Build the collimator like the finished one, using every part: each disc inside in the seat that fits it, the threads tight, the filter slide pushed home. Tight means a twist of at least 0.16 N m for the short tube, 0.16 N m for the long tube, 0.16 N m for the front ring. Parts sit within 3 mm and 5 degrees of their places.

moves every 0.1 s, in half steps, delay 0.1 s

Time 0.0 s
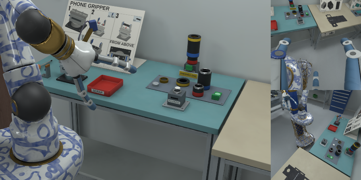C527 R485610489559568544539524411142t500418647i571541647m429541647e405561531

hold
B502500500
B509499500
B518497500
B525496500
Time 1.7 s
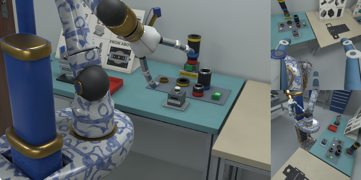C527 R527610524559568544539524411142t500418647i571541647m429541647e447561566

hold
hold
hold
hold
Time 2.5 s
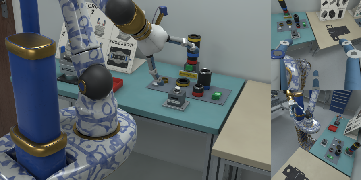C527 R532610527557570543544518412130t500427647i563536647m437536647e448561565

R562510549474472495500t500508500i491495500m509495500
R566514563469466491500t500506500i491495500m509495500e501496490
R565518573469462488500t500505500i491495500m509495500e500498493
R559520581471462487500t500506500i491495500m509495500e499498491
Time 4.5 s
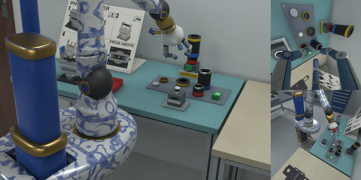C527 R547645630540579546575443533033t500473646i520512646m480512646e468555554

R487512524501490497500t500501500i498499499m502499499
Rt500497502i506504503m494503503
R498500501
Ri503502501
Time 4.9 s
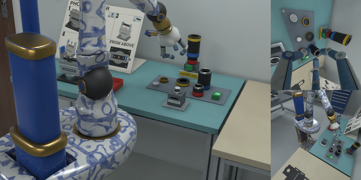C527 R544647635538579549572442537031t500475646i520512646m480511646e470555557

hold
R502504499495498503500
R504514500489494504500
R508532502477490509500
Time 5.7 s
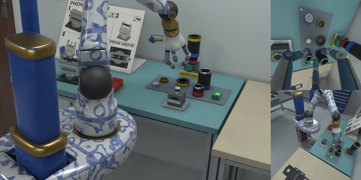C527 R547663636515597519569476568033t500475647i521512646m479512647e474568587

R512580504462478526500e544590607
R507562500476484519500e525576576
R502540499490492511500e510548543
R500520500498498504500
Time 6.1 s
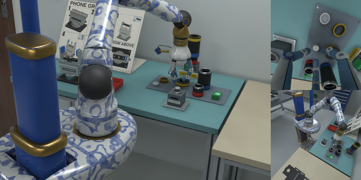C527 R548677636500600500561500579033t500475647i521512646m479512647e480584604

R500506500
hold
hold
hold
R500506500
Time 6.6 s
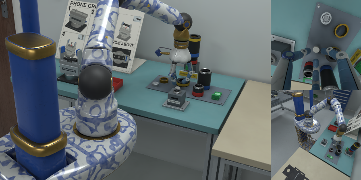C527 R548678636499600500561500579033t500475647i521512646m479512647e480584605

R502516499
R502526499
R502532499501500497500e496520516
R503528501e493522519
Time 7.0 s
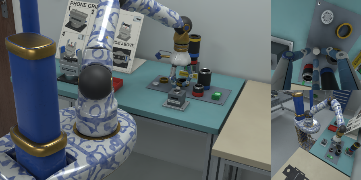C527 R548683636500600500561500579033t500475647i521512646m479512647e481587607

R501518502t500503500i498499500m503498500e495518515
R500508500t500505500i496498500m505497500
hold
Rt500505500i496497500m505497500
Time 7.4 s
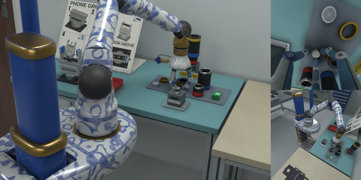C527 R548686636500600500561500579025t500479647i518511646m483510647e480589609

Rt500505500i496497500m505497500
Rt500505500i496497500m505497500
Rt500502499i498499499m503498498
Rt500505497i493496496m507496495
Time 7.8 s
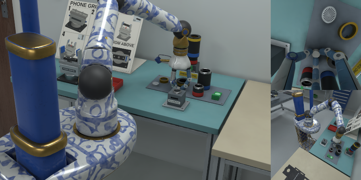C527 R548686636500600500561500579021t500482647i517510647m485508648e480589609

Rt500508496i489494494m511494493
Rt500508496m511494494
R500498500
R501488497
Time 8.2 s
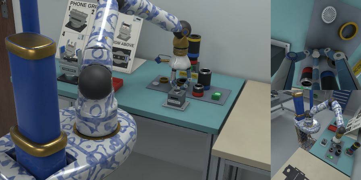C527 R548686636500600500561500579019t500482646i516509646m486508646e480589609

R500470493
R496444474
R493422453
R489414425
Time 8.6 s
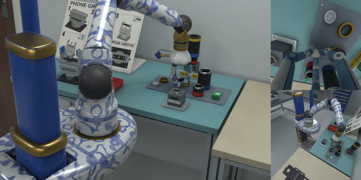C527 R548675630501600501561499579019t500482646i516509646m486508646e477582604

R487422405
R488446402
R488470411
R491488435
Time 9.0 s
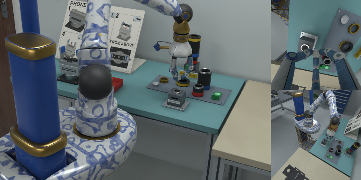C527 R545663612501600501561498579019t500482646i516509646m486508646e473572593

R495496461
R498500480
hold
hold
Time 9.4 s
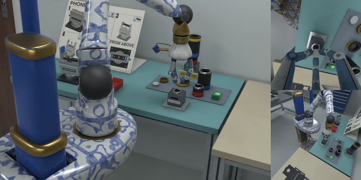C527 R544662605501600500561499579019t500482646i516509646m486508646e472568587

hold
R503510501499500503500
R503520501
R504530500499500505500
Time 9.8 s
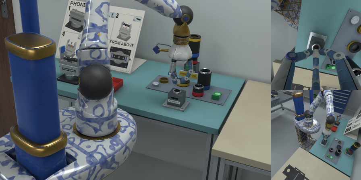C527 R544664605499600500561500579019t500482646i516509646m486508646e472568588

R502536499500500507500
R503530501
R502518499
R499510498500500500500
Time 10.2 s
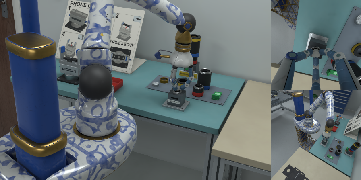C527 R545671605496600500561503579019t500482646i516509646m486508646e476571592

R500508500t500506498i492495496m507495497
R500504500t500502499i497498499m503498499
Rt500499500i501500500m499500500
Rt500499500i501501500m499501500
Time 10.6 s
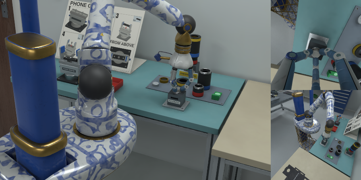C527 R545671605496600499561503579020t500482647i517509647m486508646e477572593

Rt500499500i501501500m498501500
Rt500498499i502502499m497502500
Rt500496500i503502500m495503501
Rt500497500
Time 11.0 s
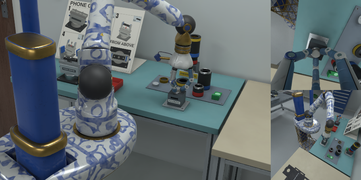C527 R545672605496600499561503579026t500479646i519511646m483510646e477572593

Rm496502500
Rt500499500
Rm498501500
hold
hold
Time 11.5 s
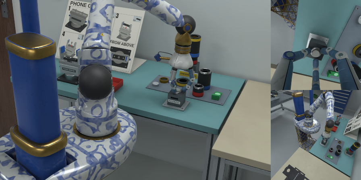C527 R545672605496600499561503579031t500476646i521512647m480512646e477572593

R500486500t500494500i505503500m495503500
R504472502500498500500t500488500i510506500m490506500
R514470512500492500500
R531476528502484499500
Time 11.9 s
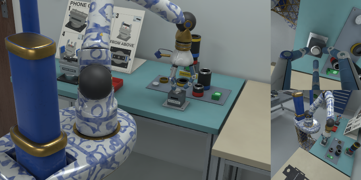C527 R546667606496600499559503581049t500467646i528516647m472516646e476571592

R554486547502470499500
R572496561501458497500
R578508567502454496500
R574514565502458496500e557554540
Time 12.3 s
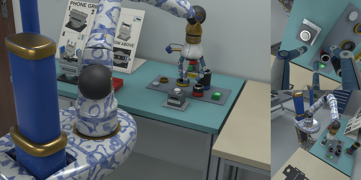C527 R560666618498600499534502594055t500464646i531518647m469518646e487578598

R555522549503470498500e539556542
R535528530503480498500e521546534
R515518514e506524517
hold
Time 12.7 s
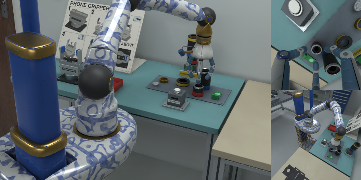C527 R569670626499600500518501598055t500464646i531518647m469518646e494588605

R500500500502498499500
hold
hold
R500506500
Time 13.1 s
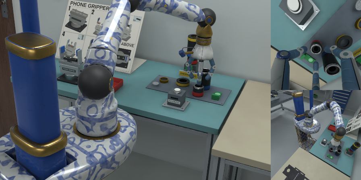C527 R569670626500600500518500598055t500464646i531518647m469518646e493588605

R500512500
R500524500
R500534500
R500538500499500498500
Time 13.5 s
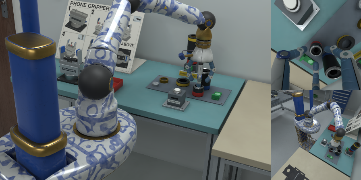C527 R569675626500600500518500598055t500464646i531518647m469518646e494590606

R502536499
R499526498
R499514498t500502500i498499500m502499500e499514510
R500506500t500505500i496497500m504498500
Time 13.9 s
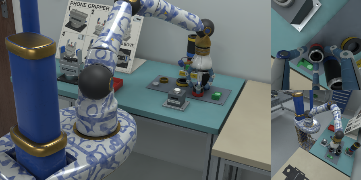C527 R569681626500600500518500598055t500464646i531518647m469518646e494592608

hold
Rt500505500i496497500m504498500
Rt500504500i495498500m504498500
Rt500504500i495498500m504498500
Rt500499500i499500500m501499500
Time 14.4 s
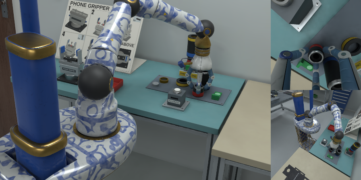C527 R569681626500600500518500598043t500471647i526515647m474515647e494593609

Rt500504499i494497498m505497499
Rt500508497i489494495m510494496
Rt500512496i485491493m514492494
R500498500i486492494
R500486500
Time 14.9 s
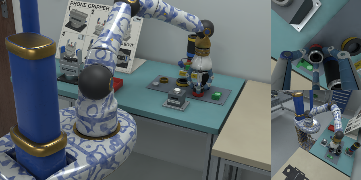C527 R569682626500600500518500598040t500472646i524514646m475514646e494593609

R497466499500498500500
R489438490500486500500
R477418481500468500500i487492495
R461420467499442503500
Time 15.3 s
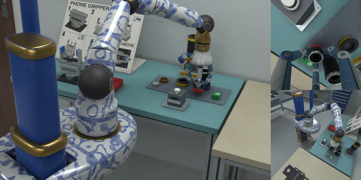C527 R568674625501600500513500599040t500472646i524514646m475514646e492589606

R448434457499420503500
R440460447499406503500
R435482443499400503500
R437496447498404501500
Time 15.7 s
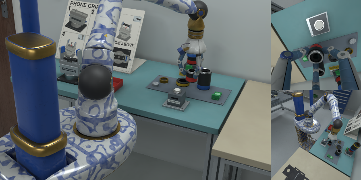C527 R558661616501600501459500591040t500472646i525514646m475514646e483574594

R442498451498414501500e479448419
R458498465497436502500e489464436
R475500478497460502500
R488500491498480501500
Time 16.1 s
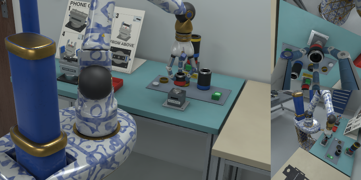C527 R545660605501600500412501548040t500472646i525514646m475514646e478562576

hold
hold
hold
R500508500
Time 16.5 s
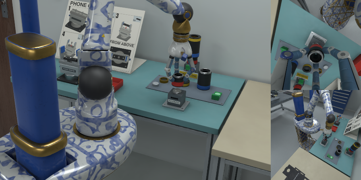C527 R544660605501600500410501543040t500472646i525514646m475514646e478561575

R500518500501500497500
R500524500502500496500
R500522500502500496500
R500518500
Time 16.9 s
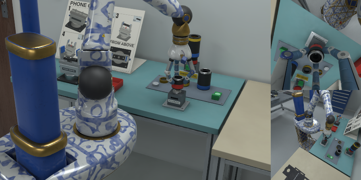C527 R544664605502600501410502543040t500472646i525514646m475514646e478562577

R500514500
R500512500
R500508500
R500504500
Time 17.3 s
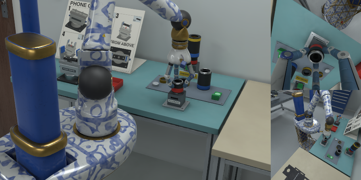C527 R545668605503600501410502543040t500472646i525514646m476514646e479563578

hold
hold
R500502500502536499500
R500502500502574499500
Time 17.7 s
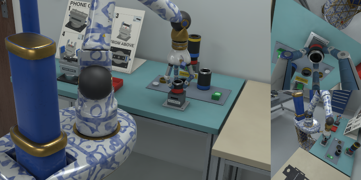C527 R545668605503600501415502553040t500472646i525513646m476515646e478563579

R500500500503598501500
R500500500503612501500
R500500500503618501500
R500500500503620498500i487493495m512491495
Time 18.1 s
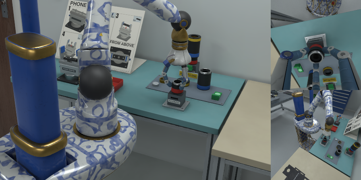C527 R545668605503600501479500598040t500472646i525513646m476515646e473568588

R500500500503620498500
R500500500504618500500
R500500500504618500500
R500500500503618501500
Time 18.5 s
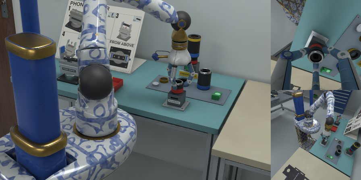C527 R545668605503600501555497583040t500472646i525513646m475514646e469574595

R500500500503616501500
R500500500503616498500
R500500500503618498500
R500500500504618500500
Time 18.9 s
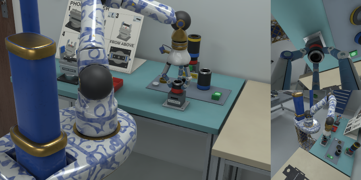C527 R544668605503600501599497510040t500472646i525514646m475514646e465583605

R502500499504618500500e491550536
R500500500502618499500
R500500500502618499500
R500500500504618500500e498548527
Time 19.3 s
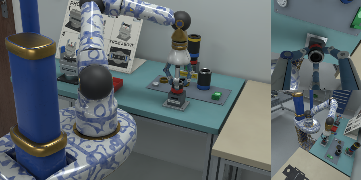C527 R544668605503600501561499421040t500472646i525514646m476515646e463596614

R500500500504618500500
R500500500502618499500
R502500499502618499500e502524511
R500500500503616501500t500507497i490495496m509493496
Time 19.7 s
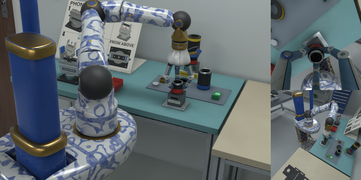C527 R544668605503600501488501401040t500472646i525514646m476515646e463604617

R500500500503604501500t500503499i496498499m503497499e500498500
R500500500502582499500t500499500i501500500m499500500e497488495
R500500500500516500500t500499500i501501500m499501500
R500500500497446499500t500498500i502501500m498501500
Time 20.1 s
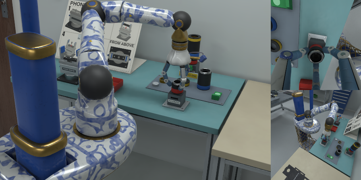C527 R544668605503600501429503429043t500471646i526514647m475515646e463604618

R500500500497404499500t500498500i502501500m498501500
R500500500497388499500t500496500i504502500m497502500e499460479
R502500499497384499500t500497500
R499500498497382499500t500497500i502502500m498501500
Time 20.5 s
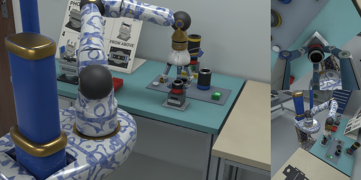C527 R545668605503600501505501400051t500467646i530516647m472517646e463594613

R499498498498382501500m498501500e505454469
R500498500497382499500
R501500502496382500500
R500500500496382500500
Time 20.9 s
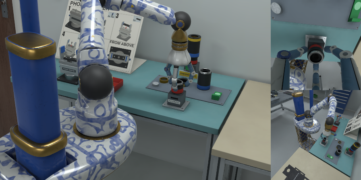C527 R545668605503600501574499433053t500466646i530517647m470518646e464586607

R500500500497382499500
R500498500498382501500
R500498500497382502500
R502500499497382499500e515472467
